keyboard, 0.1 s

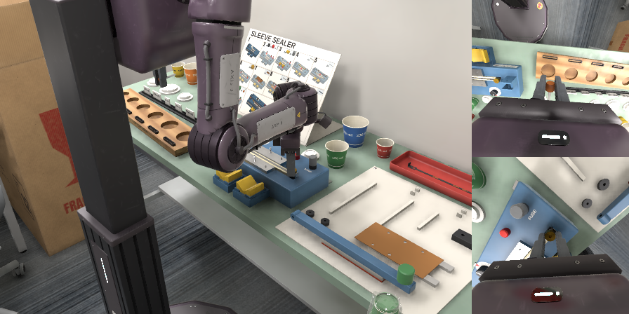R 106 697 1067, 1 100 0, -12 0 -99, 21. L -256 549 1350, 0 100 -1, -64 0 77, 17. Base. Camera 779, -3 52 85, 100 6 0

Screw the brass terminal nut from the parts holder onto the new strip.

R> w1 e5 x21 L> x17
